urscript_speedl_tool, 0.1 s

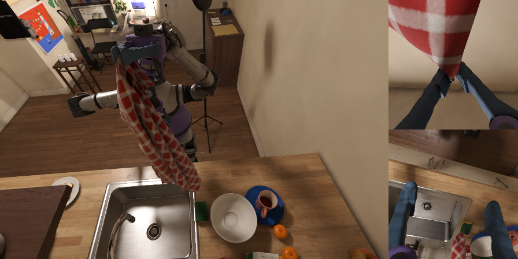R -228 669 608, 0 100 0, 100 0 6, 100. L -144 159 317, -18 -30 -94, 98 0 -19, 2. Camera 1004, -5 78 63, 100 6 0

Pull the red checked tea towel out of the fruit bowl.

speedl(in_tool([0.000, 0.000, 0.000, 0.00, 0.00, 0.00]), a=5) # right
rq_move(0) # right
speedl(in_tool([-0.013, -0.150, 0.026, 0.05, -0.01, 0.00]), a=5) # left
rq_move(255) # left
